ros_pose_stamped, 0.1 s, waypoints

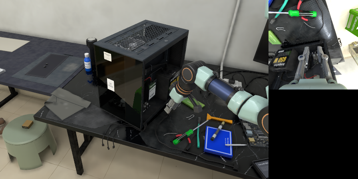R 36 251 175, 3 35 -93, -100 6 -1, 26. Base. Camera -587 -169 789, 57 59 -58, 73 -69 1
pose: {position: {x: 0.0360, y: 0.2513, z: 0.1748}, orientation: {x: -0.675, y: 0.715, z: 0.120, w: 0.134}}
gripper: {position: 0.0261}
base: {forward: 0.0000, left: 0.0000, turn_left: 0.000}

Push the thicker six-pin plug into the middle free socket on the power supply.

pose: {position: {x: 0.0069, y: 0.2199, z: 0.1174}, orientation: {x: -0.723, y: 0.671, z: 0.121, w: 0.115}}
base: {forward: -0.0003, left: 0.0002, turn_left: 0.000}
